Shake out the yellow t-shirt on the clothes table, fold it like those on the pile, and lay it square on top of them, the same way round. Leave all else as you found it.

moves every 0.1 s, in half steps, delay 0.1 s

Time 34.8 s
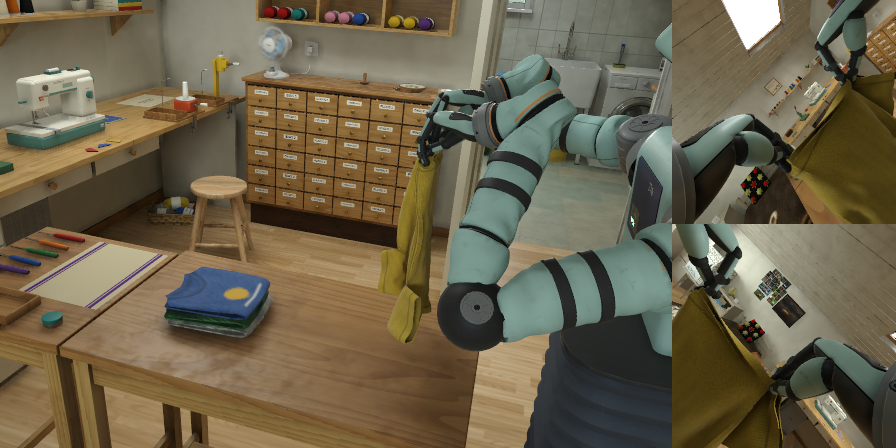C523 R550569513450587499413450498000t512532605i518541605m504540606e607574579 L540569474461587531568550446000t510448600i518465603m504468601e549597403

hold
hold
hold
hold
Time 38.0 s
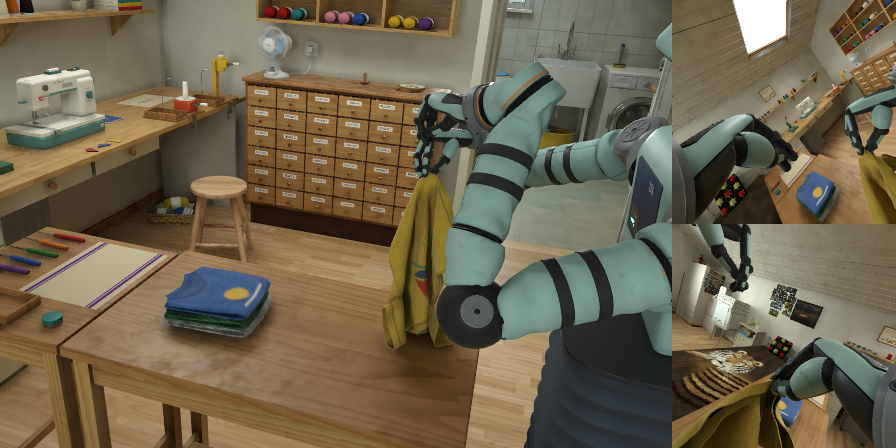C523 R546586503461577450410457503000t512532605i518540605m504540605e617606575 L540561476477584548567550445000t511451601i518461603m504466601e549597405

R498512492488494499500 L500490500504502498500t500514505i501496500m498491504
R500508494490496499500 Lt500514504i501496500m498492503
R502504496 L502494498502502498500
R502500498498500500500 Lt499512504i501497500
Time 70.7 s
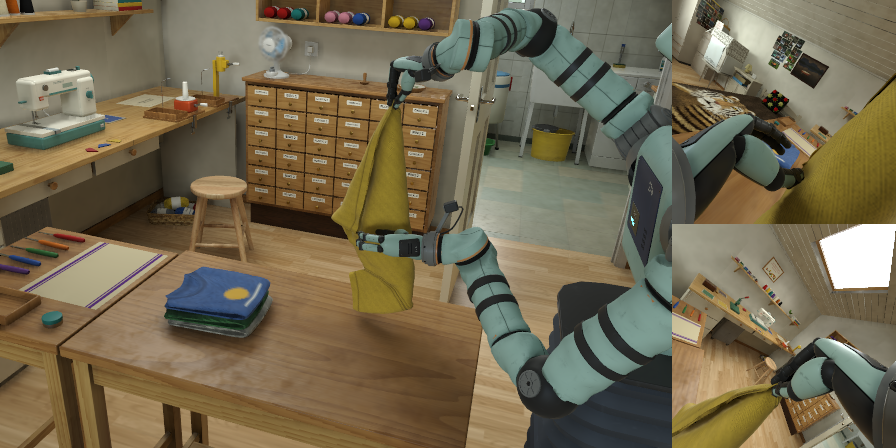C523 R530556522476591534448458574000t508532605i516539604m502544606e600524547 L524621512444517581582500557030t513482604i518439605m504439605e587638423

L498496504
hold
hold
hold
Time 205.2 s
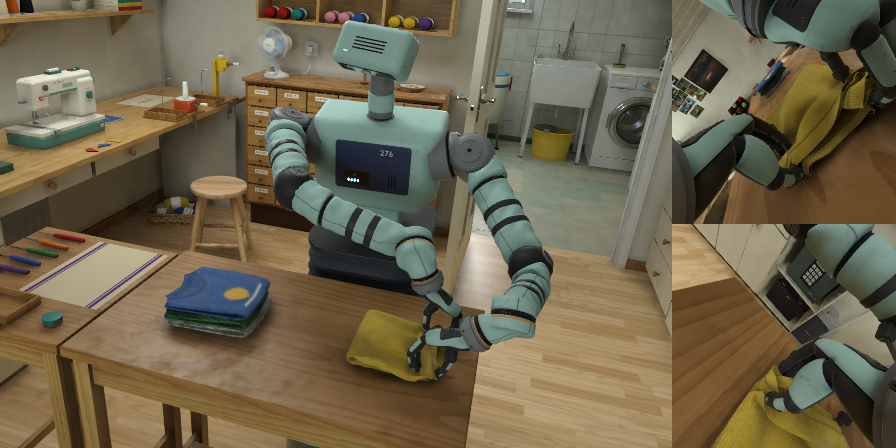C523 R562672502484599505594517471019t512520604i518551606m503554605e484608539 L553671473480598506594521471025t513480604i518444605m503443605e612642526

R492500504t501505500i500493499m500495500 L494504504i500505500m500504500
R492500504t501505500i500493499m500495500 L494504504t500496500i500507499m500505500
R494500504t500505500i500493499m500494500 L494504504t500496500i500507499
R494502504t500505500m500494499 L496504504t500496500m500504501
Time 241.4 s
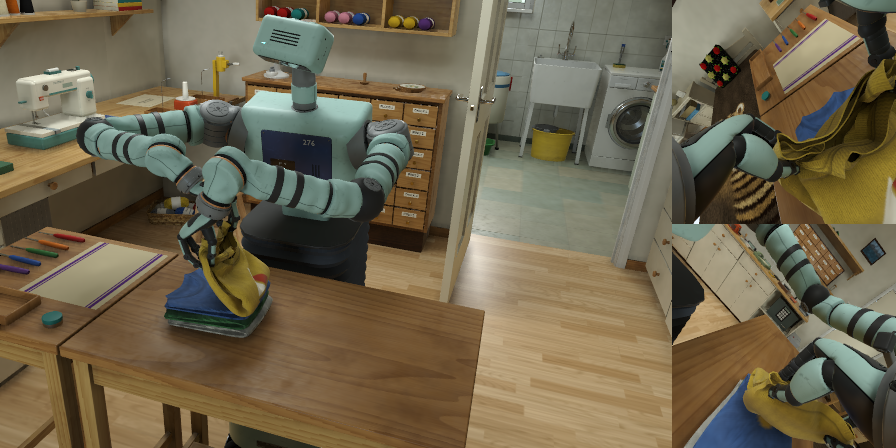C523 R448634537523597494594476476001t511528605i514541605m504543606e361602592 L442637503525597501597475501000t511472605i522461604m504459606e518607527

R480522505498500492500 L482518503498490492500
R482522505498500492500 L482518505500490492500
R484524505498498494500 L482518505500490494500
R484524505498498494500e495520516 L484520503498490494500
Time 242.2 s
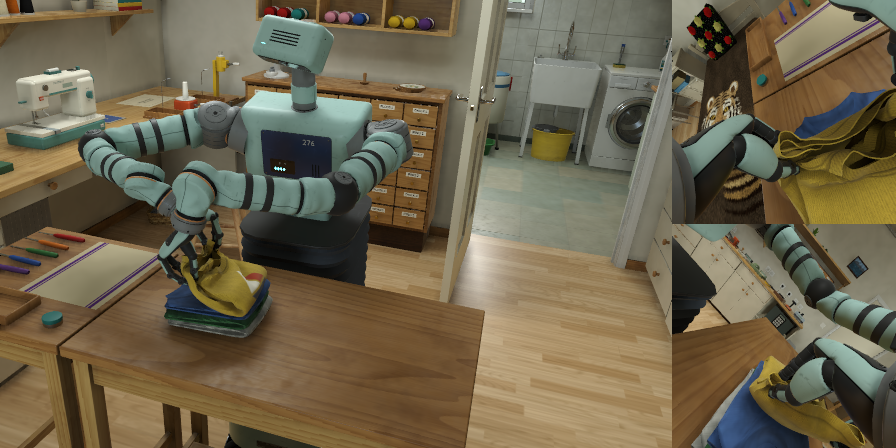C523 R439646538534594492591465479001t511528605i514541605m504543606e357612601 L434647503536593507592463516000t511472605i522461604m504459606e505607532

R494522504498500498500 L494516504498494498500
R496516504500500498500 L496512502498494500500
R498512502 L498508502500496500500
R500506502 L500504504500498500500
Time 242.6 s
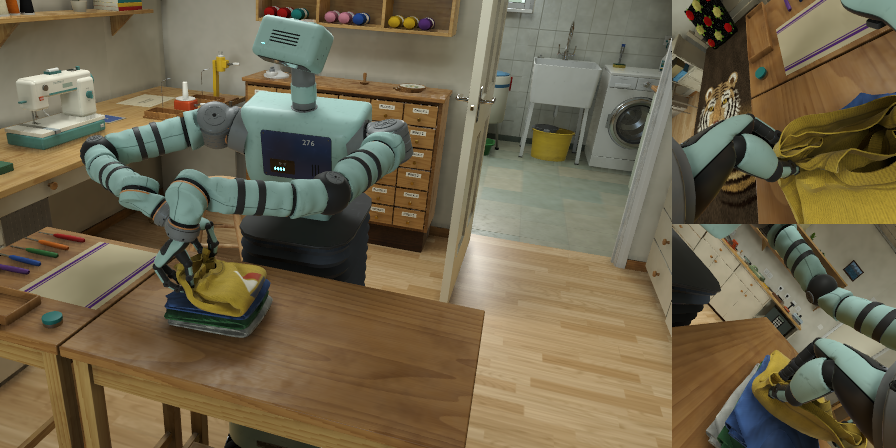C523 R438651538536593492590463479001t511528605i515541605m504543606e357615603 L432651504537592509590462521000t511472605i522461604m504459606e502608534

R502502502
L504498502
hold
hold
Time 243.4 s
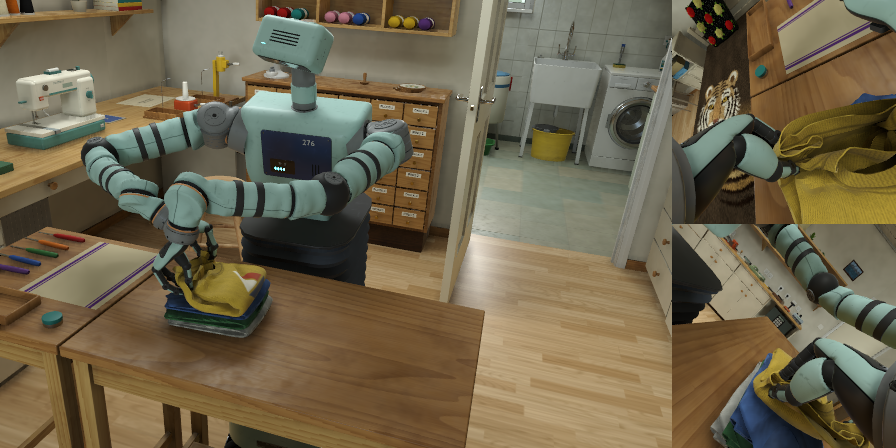C523 R437652538536593492591463479001t511528605i515541605m504543606e357616603 L431652504537592509590462521000t511472605i522461604m504459606e502608534

R504496500
hold
hold
hold
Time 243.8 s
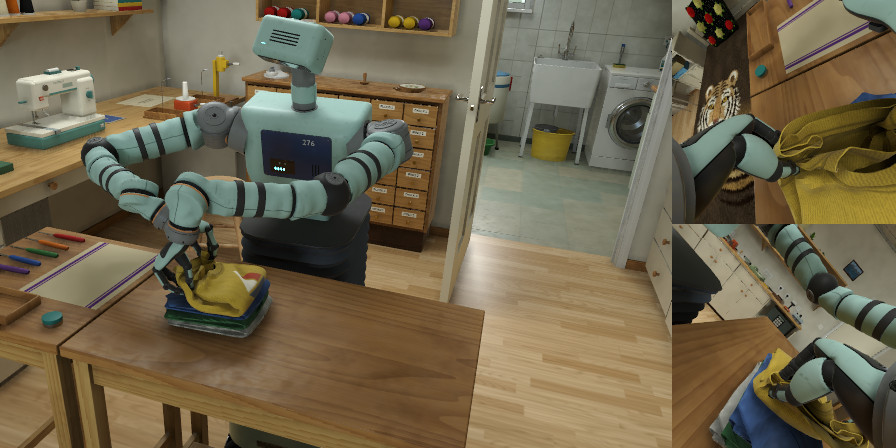C523 R438651538536593492591463479001t511528605i515541605m504543606e357616603 L432651504537592509590462521000t511472605i522461604m504459606e503608534

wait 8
R502504502498500498500 L502500504500500498500
R500508504 L502504504
R500504504 L502504504
hold
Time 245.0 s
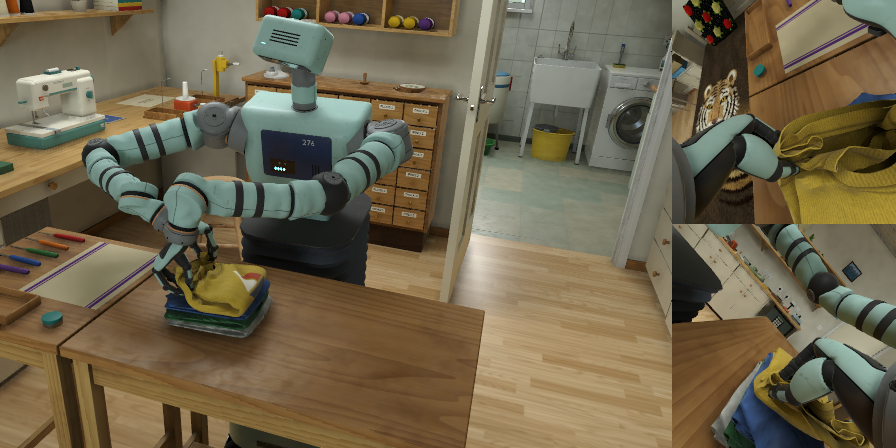C523 R437653538537592491590462479001t511528605i515541605m504543606e357617604 L431652504538592509589461521000t511472605i522461604m504459606e502608534

L504496502
hold
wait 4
R504498502502500502500t503517494i502491496m500496497 L504498502t503482494i495507497m500506497
Rt502506497i502501499m500505499 Lt502493497i496498500m499496499
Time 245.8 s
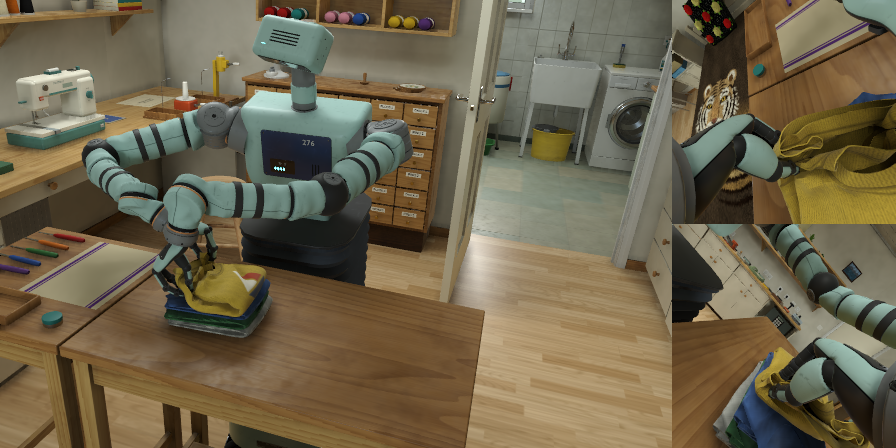C523 R437653539537593491590462479001t511528605i515541605m504543606e357617603 L431653504538592509589461521000t511472605i522461604m504459606e502608534

R500498502t502493499i502518502m500515500 L500498502t502507499i498485501m499483499
R496496502t501487500i501522500m500518500 L498498502t502513499i499480501m500480499
R494496504t501485500i501521499m500515500 L496496504500502502500t502515500i499480499m500484499
R494496506t500491500i501510499m500509500 L494494506500504506500t501509500i499487499m500491499
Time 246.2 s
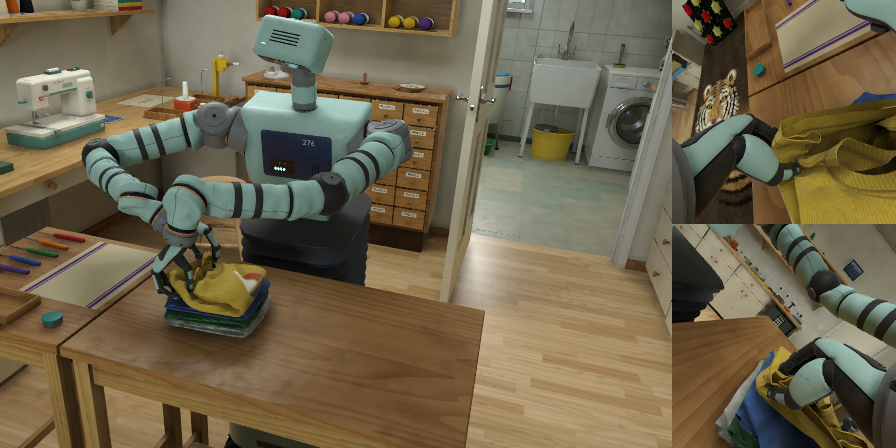C523 R436653539536593492590463479024t513520604i517557606m503558605e357616604 L431653504538592509590461521024t512480604i519444606m503442605e501608535

R494494506t500497500m500504500 L494494506500506508500t500503500i499495500m500496500
R492494506 L494494504500508508500
R488496505 L490494505498510508500
R484496507 L484494509497512510500
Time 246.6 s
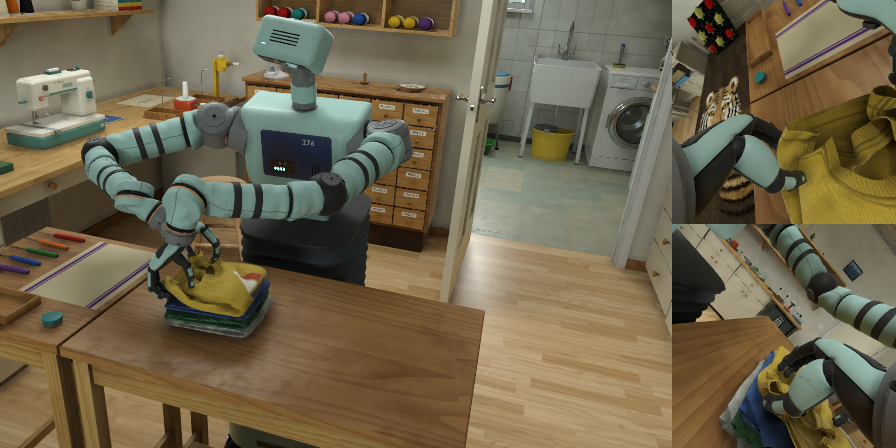C523 R434653540536593492590463479036t513515604i518564605m503564605e356616606 L428652504534594507593466516036t513485604i518436606m503436605e501609535

R480496507 L481492511499516512500
R480498509 L481492513499518514500
R478498509500498502500 L479494515499518514500
R476494509500498504500 L477494515499518514500
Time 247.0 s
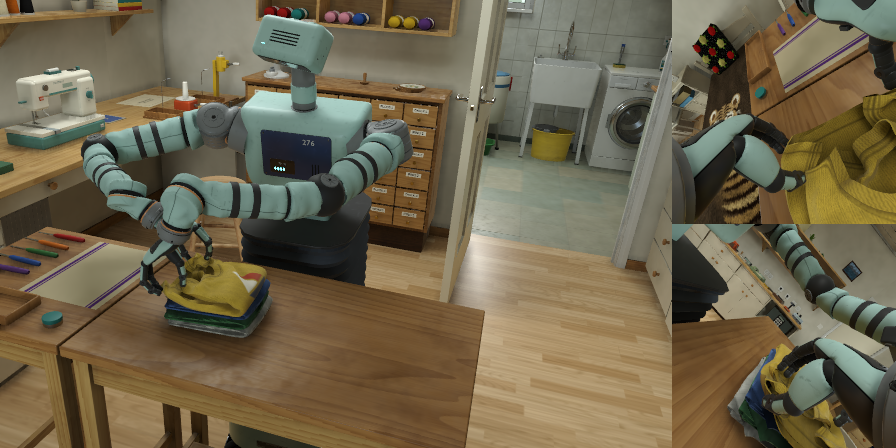C523 R429653541536593492590463479036t513515605i518564605m503564605e355615609 L423652506525597502597474505036t513485604i518436606m503436605e500610536

R475492511502500506500 L477494513499518514500
R479490513 L479490513501518514500
R483484511502500504500e494476508 L483482511501514514500
R487476511502500506500e494472506 L490472505501510514500
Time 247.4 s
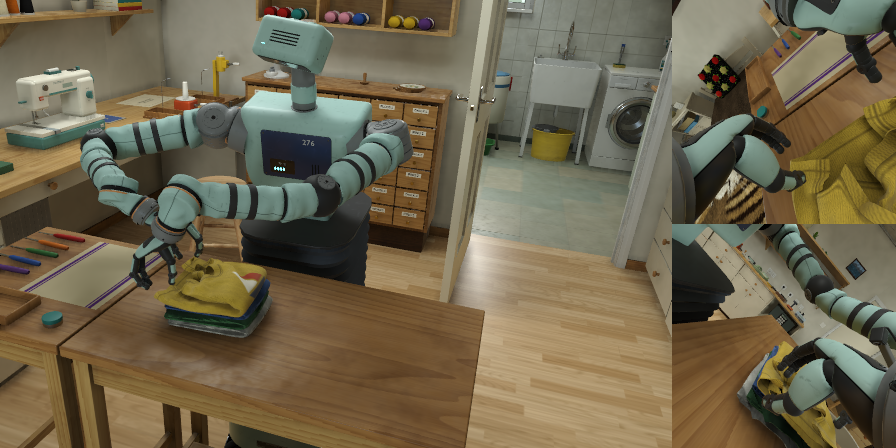C523 R424651543534594493592466479036t513515605i518564605m503564605e353611613 L417650509516599499598484491036t513485604i518436606m503436605e498611537

R493464510502500506500 L500460500501508514500
R499456510 L506454498501508514500
R502470508500500502500 L508468498
hold
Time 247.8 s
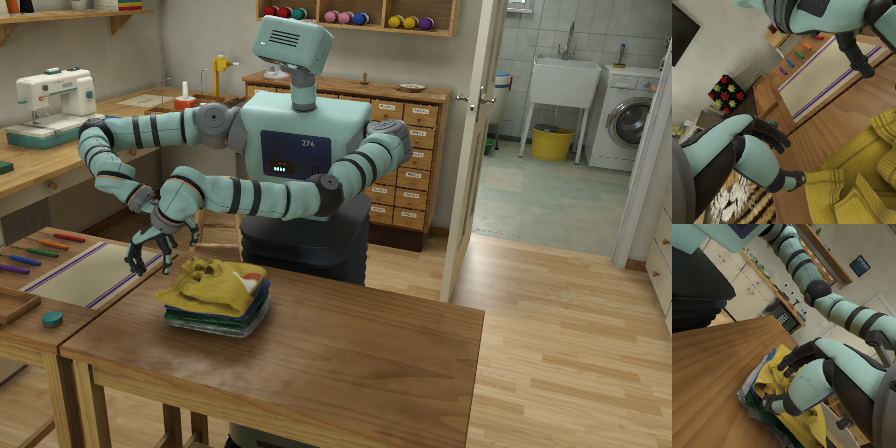C523 R422644545530595493593469479036t513515605i518564605m503564605e352605614 L416643508506600499599494485036t513485604i518436606m503436605e500609535

R502496500
hold
hold
hold
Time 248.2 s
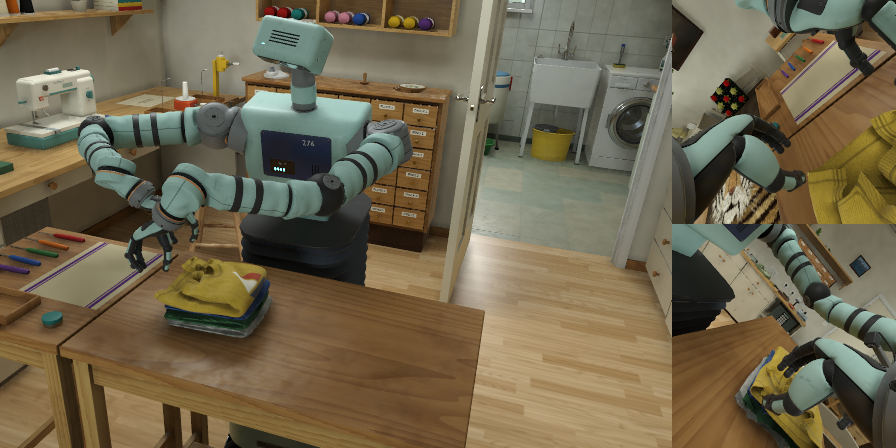C523 R422644545530595493593469479036t513515605i518564605m503564605e352605614 L416642508506600499599494485036t513485604i518436606m503436605e500609535

L510488501
L516480499500502500500
L526470493500502498500
L537460488498502496500
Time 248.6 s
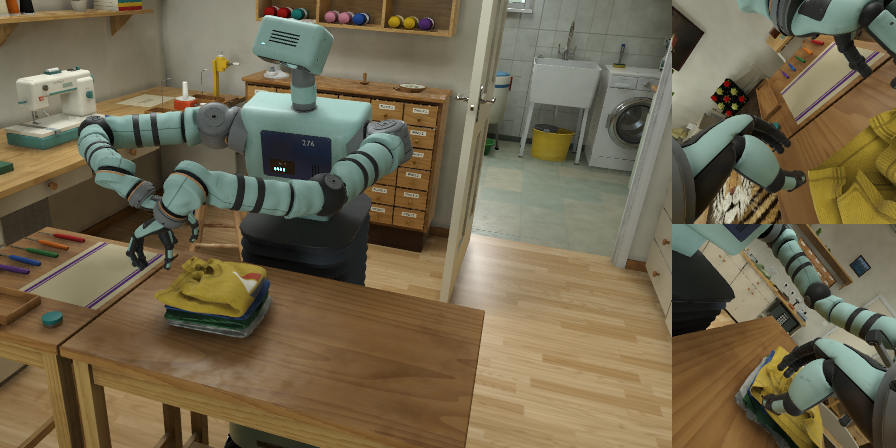C523 R422644545530595493593469479036t513515605i518564605m503564605e352605614 L418640507506600499599494484036t513485604i518436606m503436605e502608534

L545454486498504496500
L553452485500504496500
L559454483500504496500
L561458483498504494500
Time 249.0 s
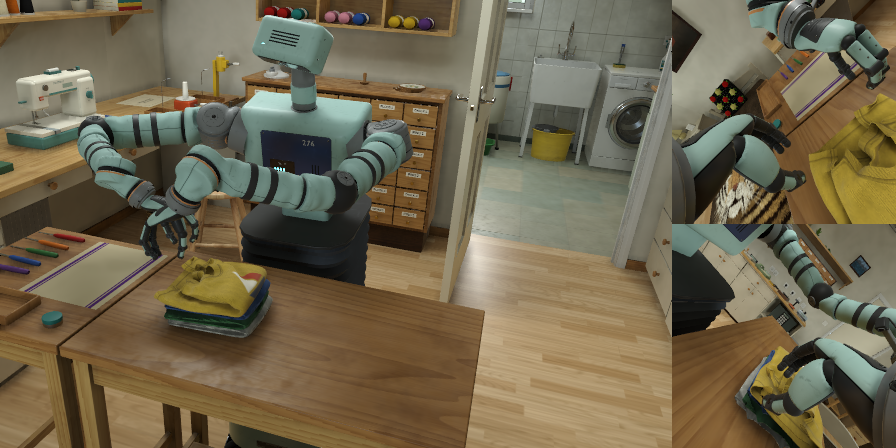C523 R422644545530595493593469479036t513515605i518564605m503564605e352605614 L428630504509600498598491482036t513485604i518436606m503436605e510605530

L565462483498504492500
L567466483500504492500
L569470484500504494500
L569472484498504494500
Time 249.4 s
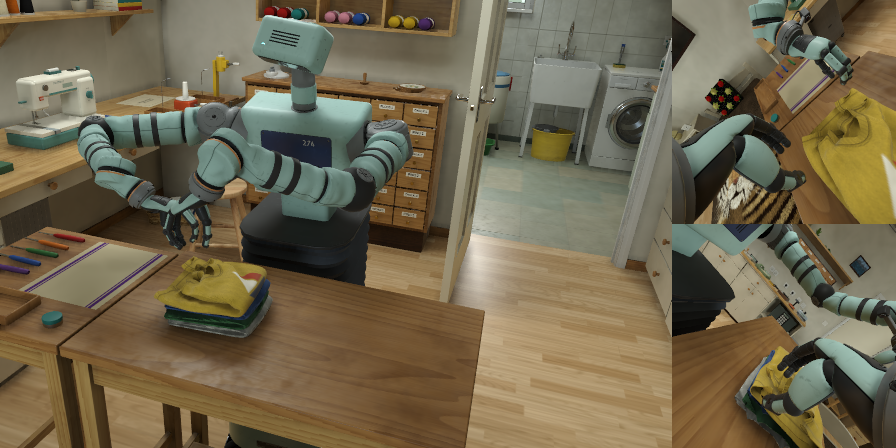C523 R422644545530595493593469479036t513515605i518564605m503564605e352605614 L442623500513599497597486479036t513485604i518436606m503436605e519602526

L563478485498504494500
L555484489500504494500
L542488492
L528492495
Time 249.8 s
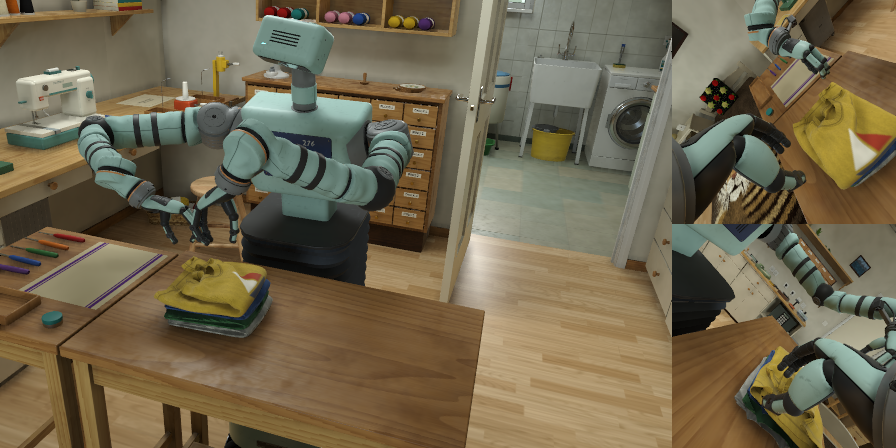C523 R422644545530595493593469479036t513515605i518564605m503564605e352605614 L454619496517598496596482477036t513485604i518436606m503436605e527600524

L514496499500500498500
L506496500
hold
hold
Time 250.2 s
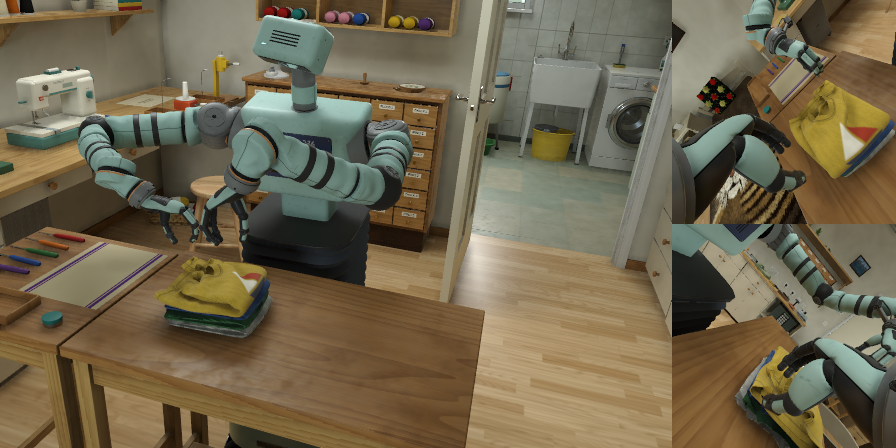C523 R422644545530595493593469479036t513515605i518564605m503564605e352605614 L457619496518598496595482476036t513485604i518436606m503436605e528600524

R504496500500500502500t500503500i500498500m500497500 L498500506t500497500i500503500m500503500
R506494500t500504499i500499500m500499499 L489504511i500503499m500501500
R510492499502500502500t500509499i500496500m500497499 L479512517t500492499i500506499m500502499
R514490495502500504500t500501500i500500501m500499500 L469516522t500499500i500502500m500501500
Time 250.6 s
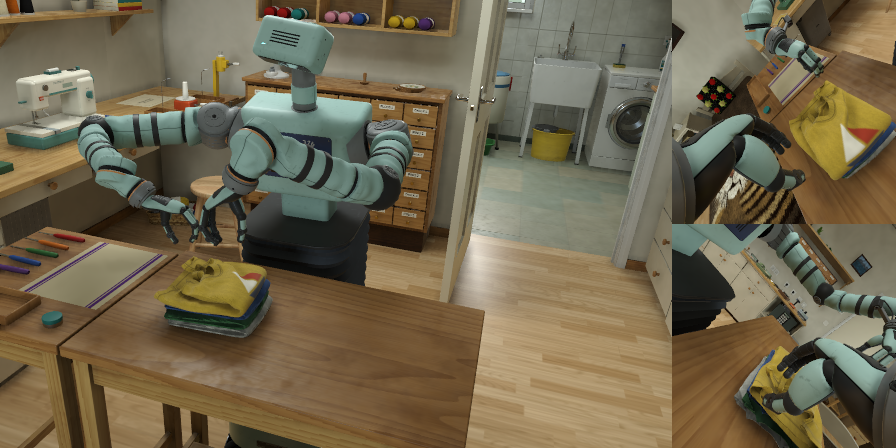C523 R422643545529595493593470479032t513518604i518563605m503562605e352605613 L455620497518598496595481476032t513483604i518439605m503438605e526601525

R520490493500500506500t500504500i500497500m500498500 L463522526t500495500i500504500m500502500
R524492491500500506500t500497501i500499500m500500501 L461528528500502502500t500502501i500498501
R524492491502500506500 L463532528i500498500
R526494491502500506500 L463534528
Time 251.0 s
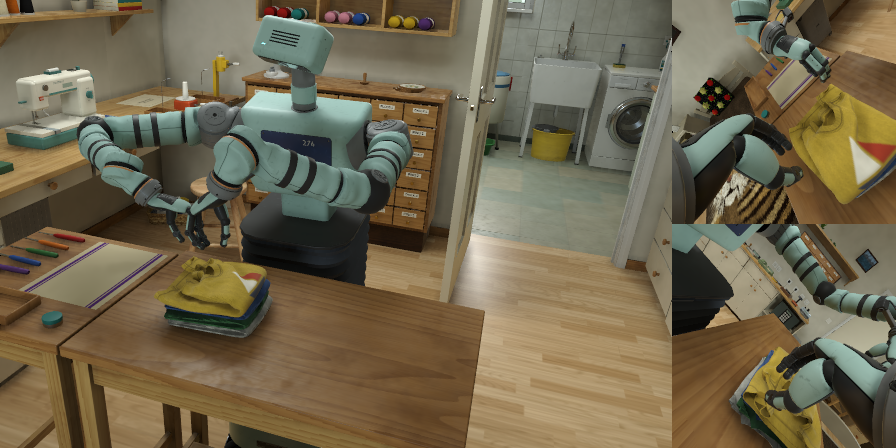C523 R426642543525597494594474479028t513520604i518560605m503561605e354604608 L446626502518598495595482476027t513480604i518441606m503440605e520604526

R527496489 L465536526
R529496489500500504500 L467538526500502502500
R531500490502500506500 L469540524
R531506490502500508500 L473542521
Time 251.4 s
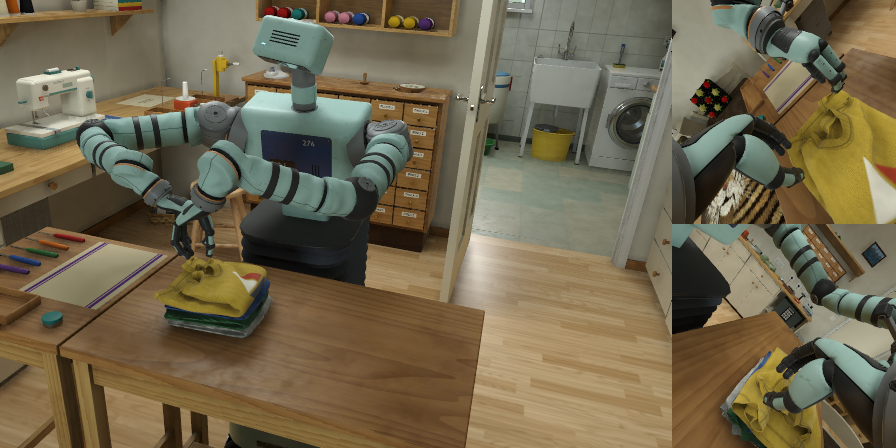C523 R432642540522598495595478479030t513518605i518560605m503561606e356605601 L437635508517598496595482475029t513481605i518440605m503440605e515610528

R529510489 L477540519
R526510491500500504500 L483536517
R520506495500500504500 L489526511
R514502497 L494514508
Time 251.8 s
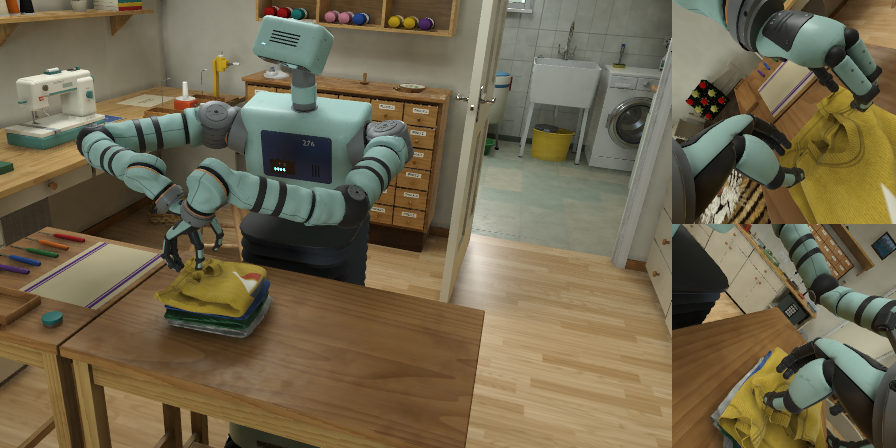C523 R437645538517598496596482479030t513518605i518560605m503561606e359606596 L432644511517598496595482475029t513481605i518440605m503440605e512614530

R508502498 L498506506
hold
hold
hold
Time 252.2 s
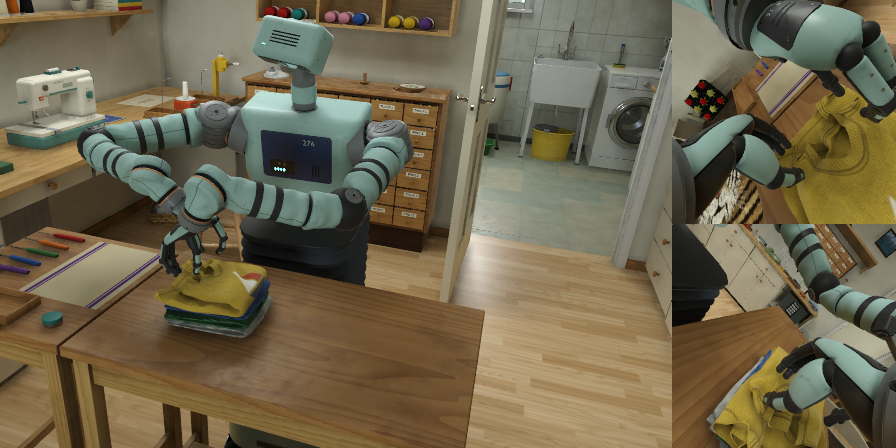C523 R438646537517598496596483478030t513518605i518560605m503561606e359607595 L431646512517598496595483475029t513481605i518440605m503440605e512615531

R498508504 L504508500
R492518506 L504522498
R492524504500502502500 L502528500
R496524504 L502528502
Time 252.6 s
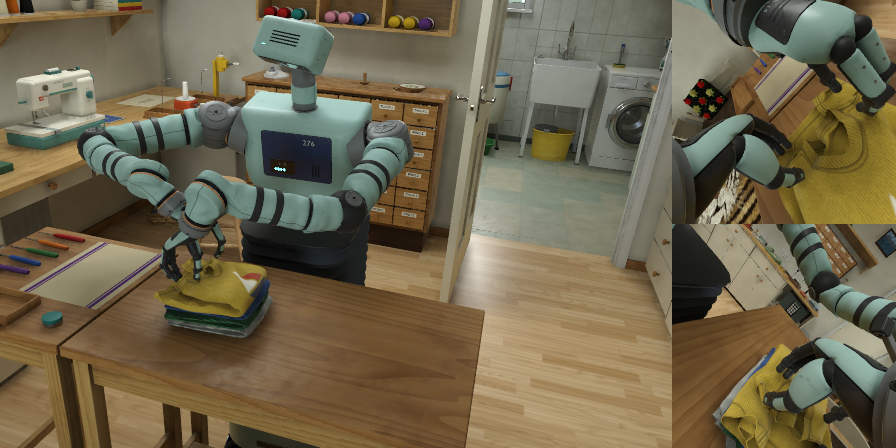C523 R437650538517599496596483478030t513518605i518560605m503561606e359608597 L431650511517598496595483475029t513481605i518440605m503440605e512617531

R500520502500500500500 L504522502
R502516502 L504514502
R504508502 L502506502
L502500502
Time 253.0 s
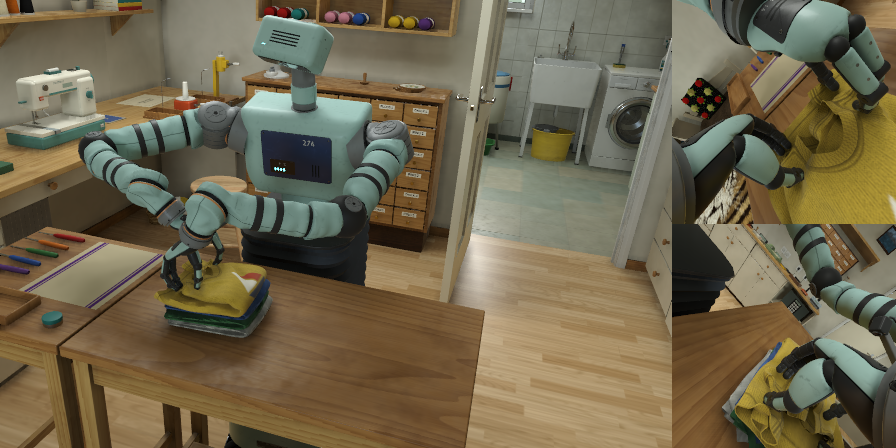C523 R436654538517599496596483478030t513518605i518560605m503561606e359611597 L431654511517598496595483475029t513481605i518440605m503440605e512620532

hold
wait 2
R504502500503500512500t500506500i500495500m500494500e507484482 L504502502503500512500t500494500i500504500m500504500
R504506500505500522500 L506508502505500520500
R506504500503500516500t500506500i500495500m500494500 L508506502505500516500t500494499i500505500m500504500
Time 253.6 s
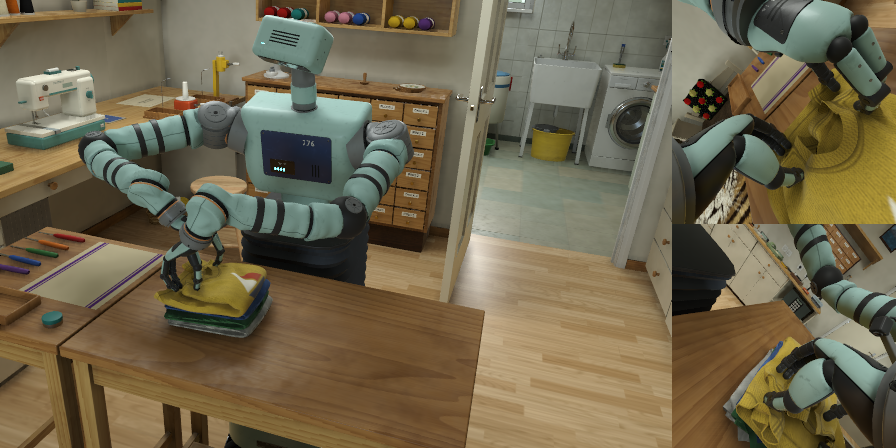C523 R436654538511599498597489478025t513521605i518558605m503558606e360608594 L431655511511599497596488475025t513479605i518442605m503442605e515623532

R506500500502500508500t500505500i500495500m500494500 L506502500504500508500t500495499i500505500m500504500
R502498502t500505500i500495500m500494500 L502500502500500504500t500495500i500505500m500504500
Rt500506500i500495500m500494500 Lt500497500i500505500m500504500
R502498502t500506500i500495500m500494500 Lt500496500i500505500m500505500
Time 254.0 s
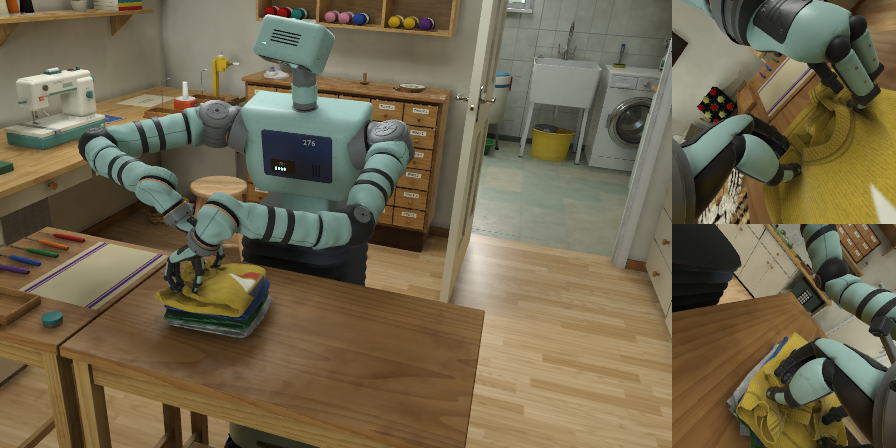C523 R437655538505600499597495478012t513527605i518552605m503551606e361607593 L432656511505600498597495474015t512474605i518447605m503446605e517625532

R504498500t500506500i500494500m500493500 L504500500t500494500i500505500m500505500
R506498500t500506500i500494500m500493499 L506500500i500505500m500505500
Rt500507500i500494500m500493499 Lt500493500i500506500m500505500
R504498500t500508499i500493499m500493499 L504500500t500492499i500506500m500505500
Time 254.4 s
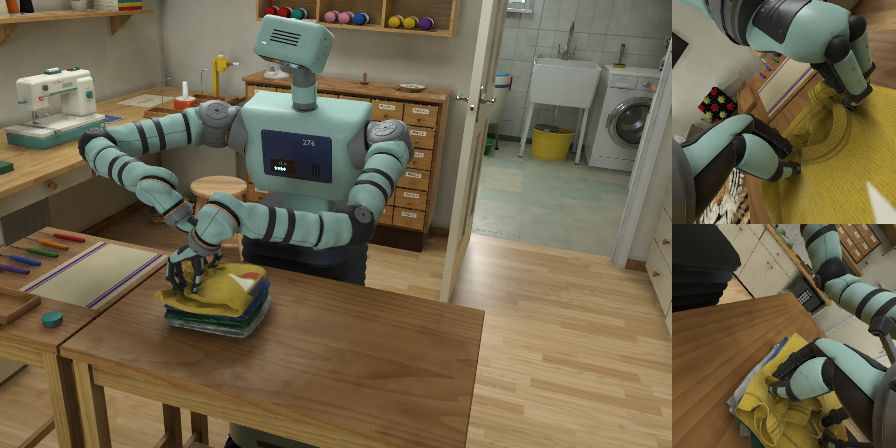C523 R437655538505600499597495478001t513532606i518546606m503545606e361607592 L432656511505600498597495474007t512472605i518453606m503451606e517625532

Rt500509498i500492498m500493499 L504500500t500492499i500506499m500506500
Rt500510497i499493498m501495498 Lt500497499i500507498m500506499
Rt501516495i498491496m501493496 Lm500507499
Rt502522493i498488495m501492495 Lm500508498
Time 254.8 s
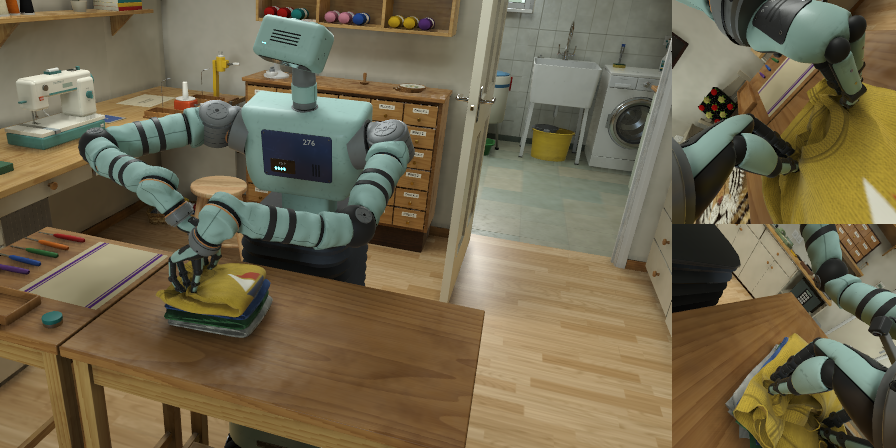C523 R437655538505600499597495478000t513532606i518544606m503543607e361607592 L432656511505600498597495474002t512471606i518457606m503455607e517625532

R502498500 Lt501490498i499503499m501503498
L504500500t501485496i499506498m501504497
Lt502480494i499509497m501505497
Li499510496
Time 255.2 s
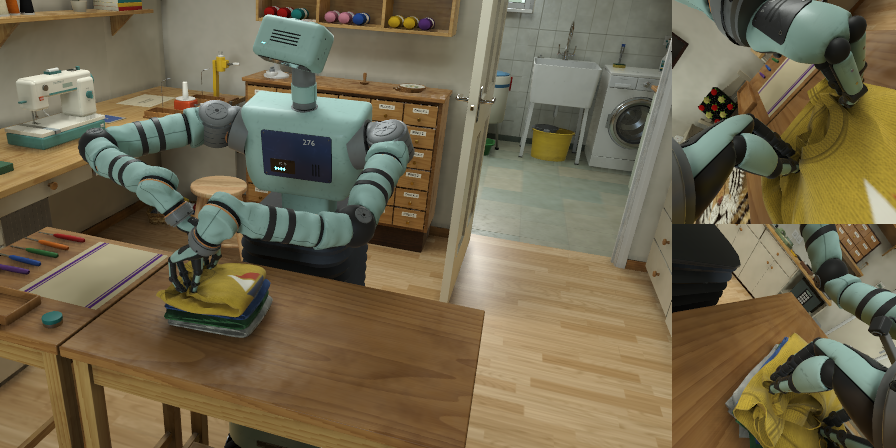C523 R437655537505600499597495478000t512533606i519543606m503542606e361607592 L432656511505600498597495474001t512470606i518458606m504456606e517625532

Lm500506497
R502496502 L502498502
R500490502500500498500 L500492500500500498500
R498484502500498496500 L498486498500500496500
R496478504498500494500 L496480500498500494500
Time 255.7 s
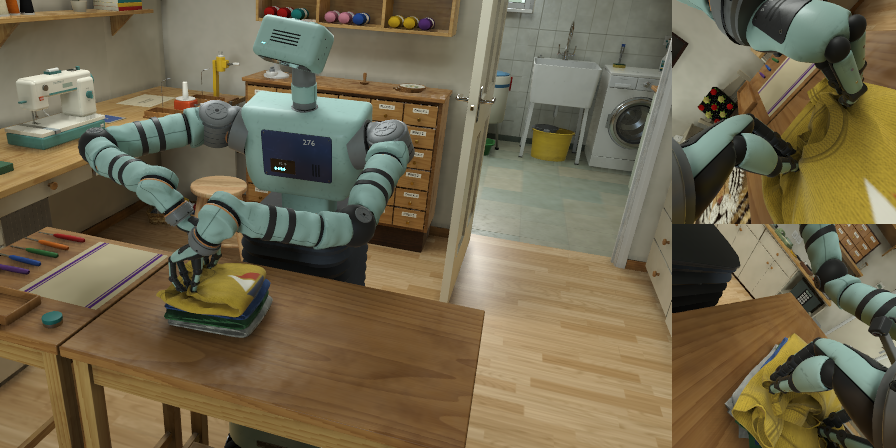C523 R437654538506600499597494478000t512533606i519543606m503542606e361607593 L432655511506600498596494474000t513469606i519457606m503456606e516624532

R496476504496500494500 L494476502498500494500
R500484504498500496500 L498482502498498496500m501506497
hold
L504496500500500500500
